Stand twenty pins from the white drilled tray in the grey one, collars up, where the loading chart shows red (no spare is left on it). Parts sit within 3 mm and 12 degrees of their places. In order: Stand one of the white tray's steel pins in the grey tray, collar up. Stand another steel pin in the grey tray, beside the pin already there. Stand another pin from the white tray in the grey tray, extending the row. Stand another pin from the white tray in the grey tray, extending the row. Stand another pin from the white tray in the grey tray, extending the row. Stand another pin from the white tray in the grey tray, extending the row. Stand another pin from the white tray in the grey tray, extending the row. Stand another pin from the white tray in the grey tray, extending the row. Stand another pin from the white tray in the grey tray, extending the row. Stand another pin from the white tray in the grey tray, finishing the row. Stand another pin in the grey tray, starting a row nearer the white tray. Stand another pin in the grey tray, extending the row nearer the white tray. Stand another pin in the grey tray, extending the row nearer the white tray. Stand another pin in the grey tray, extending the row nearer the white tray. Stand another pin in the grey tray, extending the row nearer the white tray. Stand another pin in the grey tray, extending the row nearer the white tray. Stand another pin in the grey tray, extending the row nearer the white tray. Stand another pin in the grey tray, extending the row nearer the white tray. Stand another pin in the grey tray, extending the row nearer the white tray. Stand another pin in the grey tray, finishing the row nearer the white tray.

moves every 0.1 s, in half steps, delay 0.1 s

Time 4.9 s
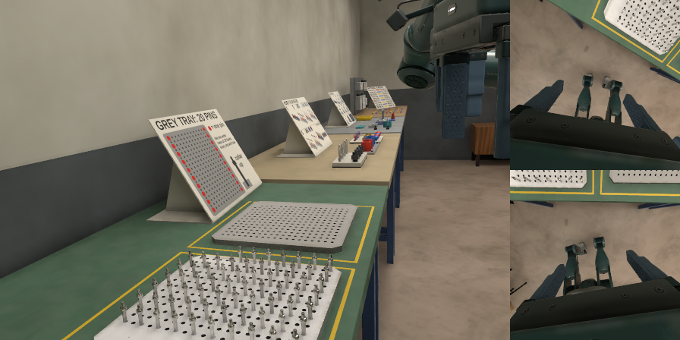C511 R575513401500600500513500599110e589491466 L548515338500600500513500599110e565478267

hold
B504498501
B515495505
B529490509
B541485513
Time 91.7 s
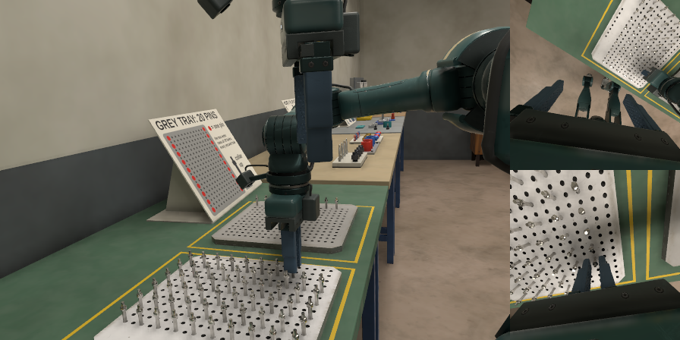C511 R511572403499600500537500593015e538511473 L512515347500600500504500600110e536478278

R500500500500500500485
hold
hold
hold
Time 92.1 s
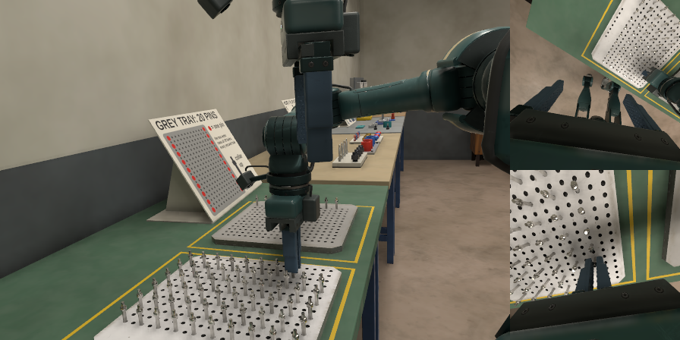C511 R511572402499600500537500593007e538511473 L512515347500600500504500600110e536478278

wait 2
R500486500
R500472500
R501458501
R504450507
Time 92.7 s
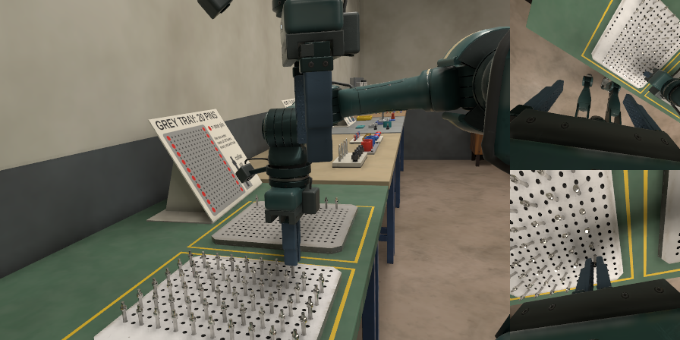C511 R511567403499600500537500593007e538509473 L512515347500600500504500600110e536478278

R512454525
R519466542
R529478561
R535488574
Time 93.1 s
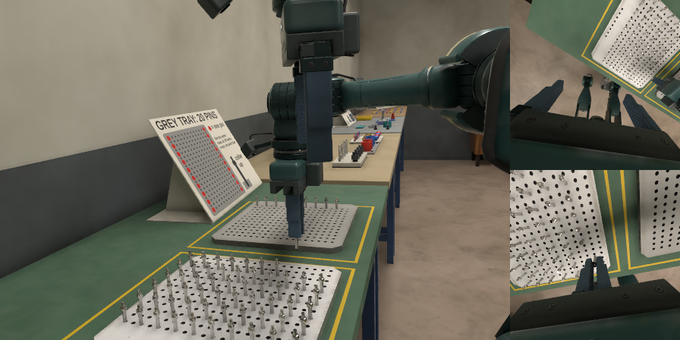C511 R515559412499600500537500593007e544505481 L512515347500600500504500600110e536478278

R540496582
R543500588
R544500590
R546500588
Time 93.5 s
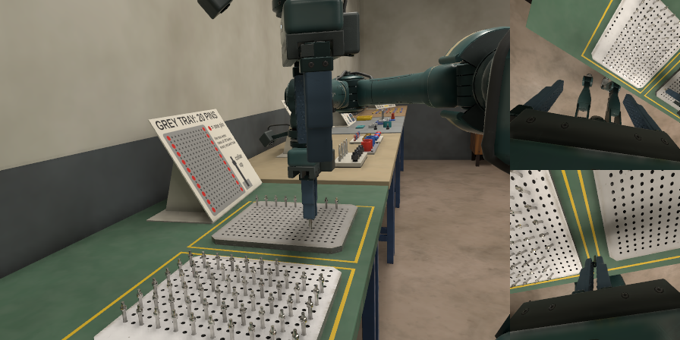C511 R524558431499600500537501593007e561505497 L512515347500600500504500600110e536478278

R544502587
R544502587
R544500587
R543500585
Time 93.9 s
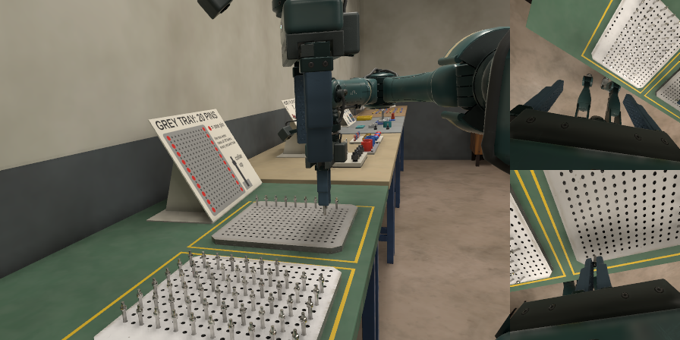C511 R534558451499600500537501593007e585504507 L512515347500600500504500600110e536478278

R543502585501498499500
R544502587
R547504587
R549508586e599492493
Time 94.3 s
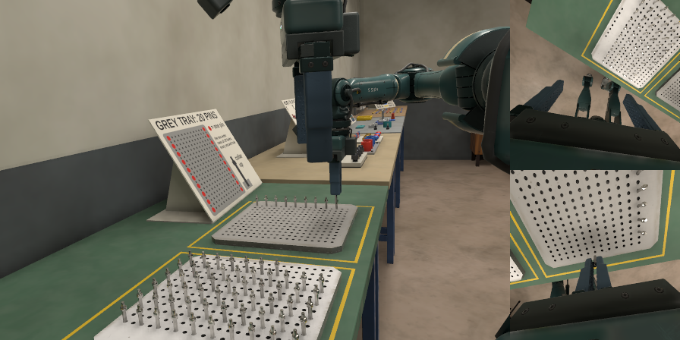C511 R544559470499600500536500593007e609502509 L512515347500600500504500600110e536478278

R543512582e587498488
R536516578e570498485
R529528561e549498488
R520538539
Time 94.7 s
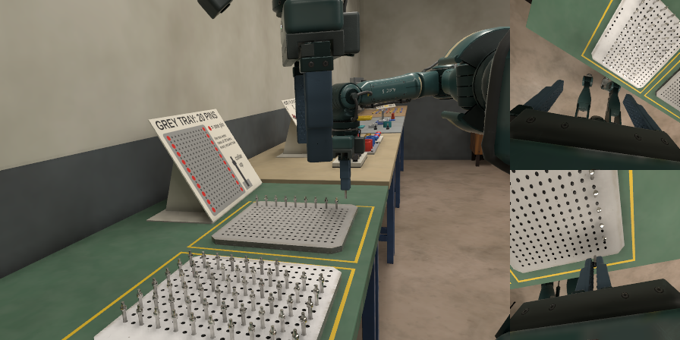C511 R553563486500600500536500593007e625501506 L512515347500600500504500600110e536478278

R508534520
R501524507
R500512503
R500504500
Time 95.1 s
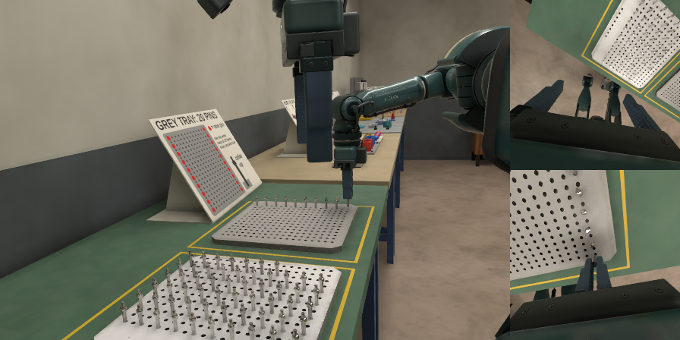C511 R554569489500600500536500593007e626501506 L512515347500600500504500600110e536478278

R500502500
hold
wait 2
R499502501
R499504501
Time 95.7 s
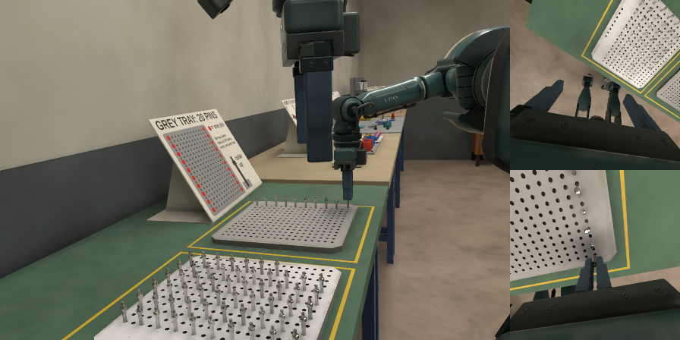C511 R554569489500600500536500593007e626500506 L512515347500600500504500600110e536478278

R500508500
R500510500
R500508500
R500504500
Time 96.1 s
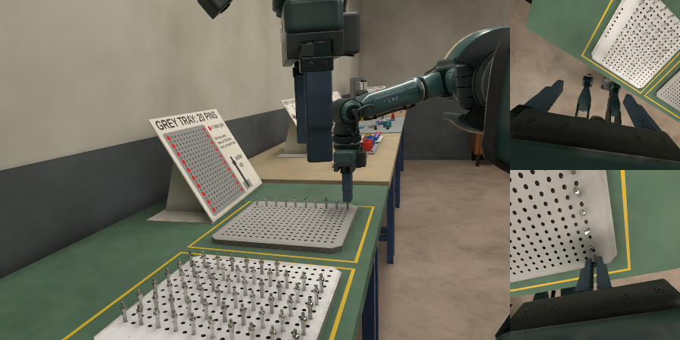C511 R554571490500600500536500593007e625500506 L512515347500600500504500600110e536478278

hold
hold
R499504501
R500508500500500500514
R500506500500500500513
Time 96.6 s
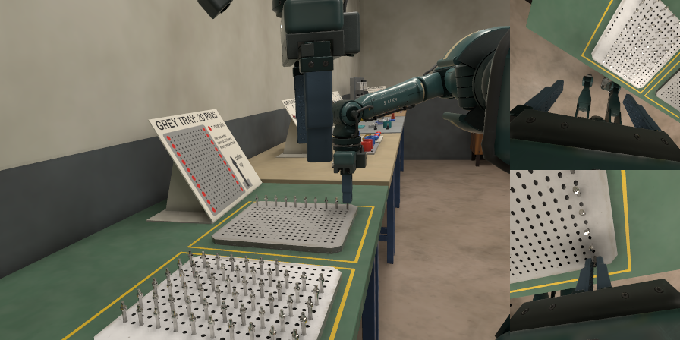C511 R554572490500600500536500593008e625500506 L512515347500600500504500600110e536478278

hold
hold
hold
hold
R500486500
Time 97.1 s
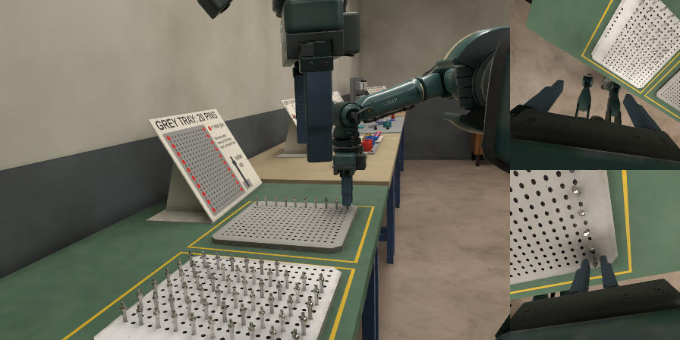C511 R554572490500600500536500593020e625500506 L512515347500600500504500600110e536478278

R499472499
R495466494
R491466487
R479474465
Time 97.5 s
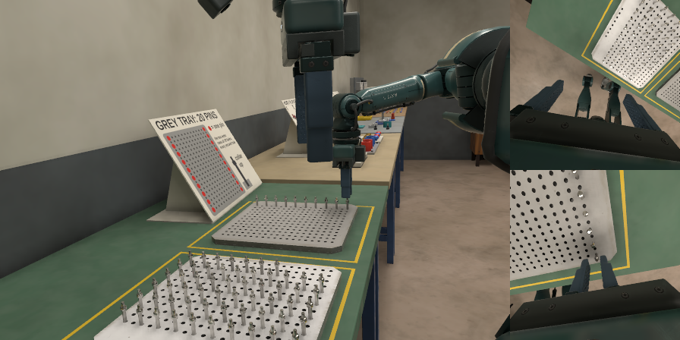C511 R553566489500600500536500593020e625500506 L512515347500600500504500600110e536478278

R466484442
R456494426
R451498417
R448500414
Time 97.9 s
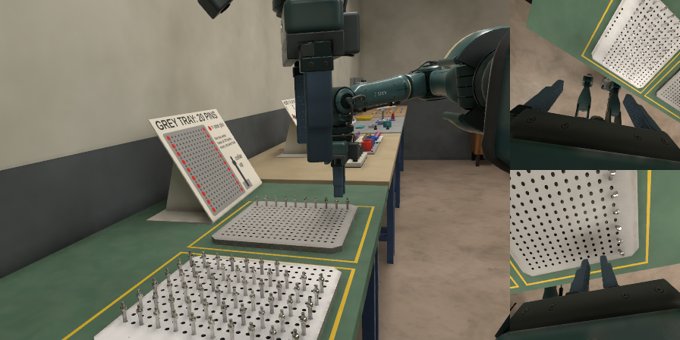C511 R543563473500600501536500593020e609502509 L512515347500600500504500600110e536478278

R448500414
R451500417
R451500417e397506486
R451502417e396502476
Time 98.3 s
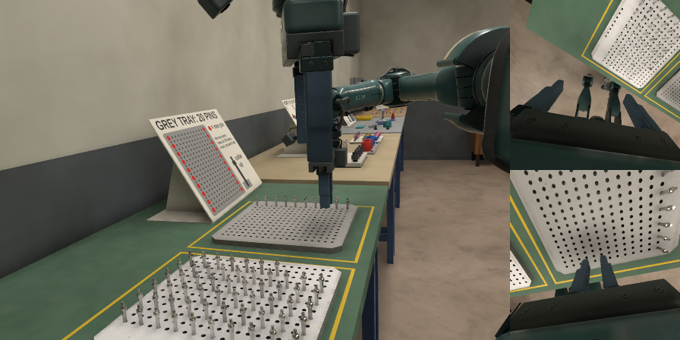C511 R532563454500600501536500593020e585504507 L512515347500600500504500600110e536478278

R448500414
R450500413
R451500412
R453500416
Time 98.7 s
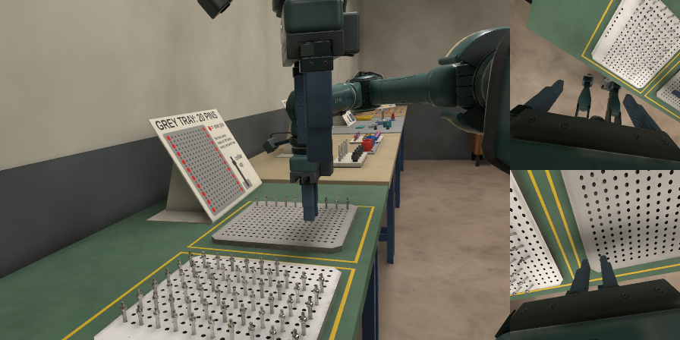C511 R521563434500600501536499593020e562506497 L512515347500600500504500600110e536478278

R451500417499502501500
R450500416
R450500416
R452502424
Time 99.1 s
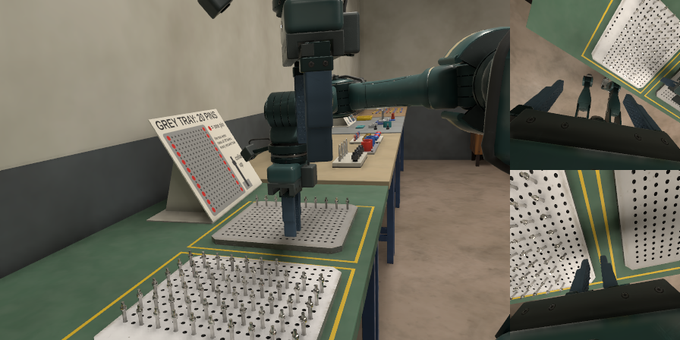C511 R512563418500600500537500593020e548507486 L512515347500600500504500600110e536478278

R460508436e456500443
R473512459e472496461
R485512478e487502480
R496510493
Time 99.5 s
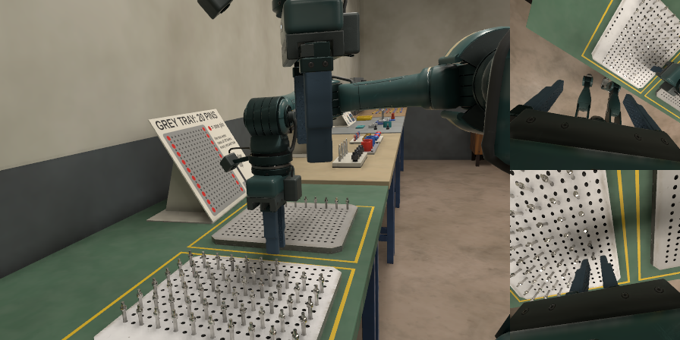C511 R504565405500600500537500593020e537507472 L512515347500600500504500600110e536478278

R500506500
hold
hold
hold
R500518500
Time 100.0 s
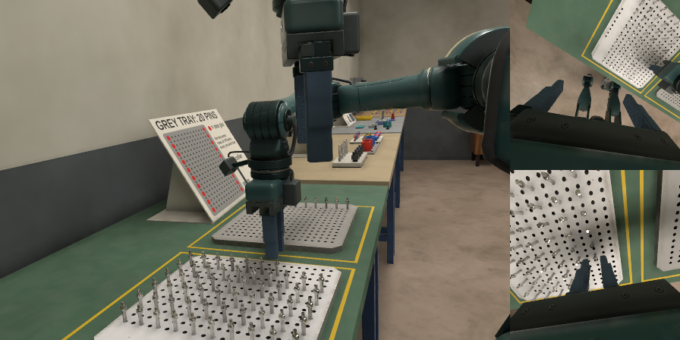C511 R504566405500600500537500593020e537508473 L512515347500600500504500600110e536478278

R500532500500500500495
R500530500
R500518500
R500508500
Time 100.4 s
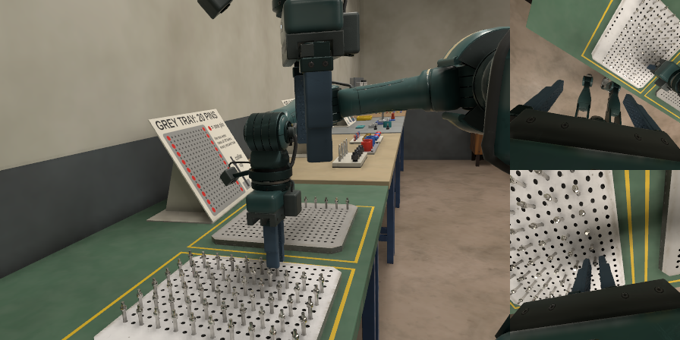C511 R504571405500600500537500593015e537510472 L512515347500600500504500600110e536478278

hold
hold
R500500500500500500485
hold
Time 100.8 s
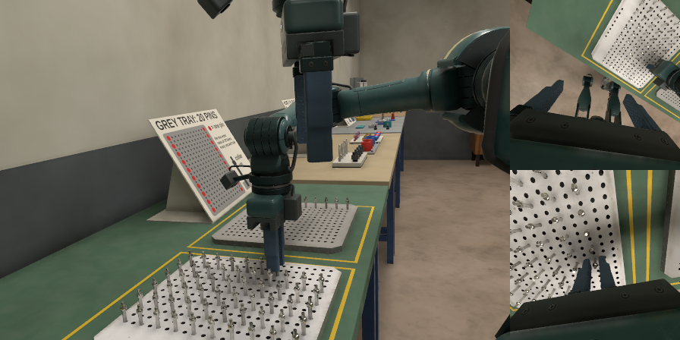C511 R504572405500600500537500593010e538511472 L512515347500600500504500600110e536478278

hold
hold
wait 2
R501488499
R501474499
